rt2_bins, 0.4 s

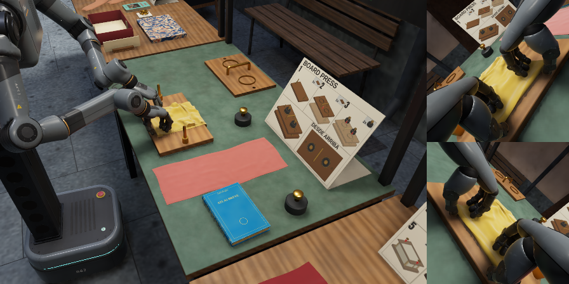R 473 -183 41, 1 0 -100, 89 46 1, 29, tips 17 23 123, 26 69 125, 6 69 124, -14 68 121. L 461 -62 41, 0 0 -100, -98 21 0, 26, tips 17 -26 123, 25 -68 125, 6 -70 124, -14 -67 121. Base. Camera 377 -1291 899, 21 73 -65, 96 -29 -1

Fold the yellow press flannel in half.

0 131 129 128 128 128 128 207 128 131 128 128 124 128 128 125 128 128 125 128 131 128 128 128 128 128 208 128 131 130 128 128 129 128 130 129 128 130 128 128 128 128
